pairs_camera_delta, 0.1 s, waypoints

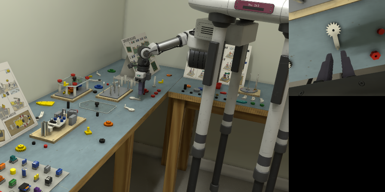R -18 -22 1865, -8 94 33, 35 -28 89, 19. Base. Camera 661, 9 -94 -34

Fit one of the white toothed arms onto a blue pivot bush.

position x=-6 y=+7 z=+8 rotation rx=-0.1 ry=-0.5 rz=+0.0 grip=+6 | base forward=+0 left=+0 turn_left=+0.0
